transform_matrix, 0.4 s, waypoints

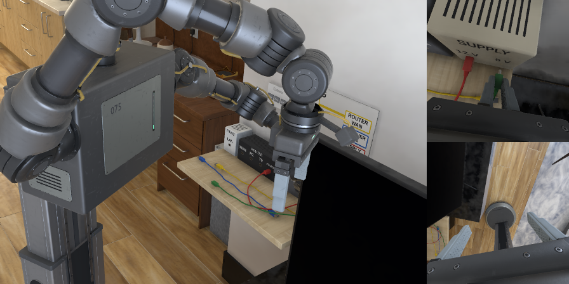R 521 -76 1331, 0 0 -100, 0 -100 0, 110. L 451 613 851, 22 45 -87, 89 -45 0, 14. Base. Camera 700 -788 1781, -38 81 -46, 89 45 6
right matrix: 1.000 0.000 0.000 0.521 0.000 -1.000 -0.001 -0.076 0.000 0.001 -1.000 1.331; gripper: 0.110
left matrix: 0.390 0.893 0.223 0.451 0.773 -0.449 0.447 0.613 0.500 -0.002 -0.866 0.851; gripper: 0.014
base: 0.000 0.000 0.000

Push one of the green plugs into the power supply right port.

right matrix: 1.000 0.000 0.001 0.521 0.000 -1.000 -0.001 -0.076 0.001 0.001 -1.000 1.331
left matrix: 0.391 0.893 0.223 0.454 0.773 -0.450 0.447 0.619 0.500 -0.003 -0.866 0.850; gripper: 0.000
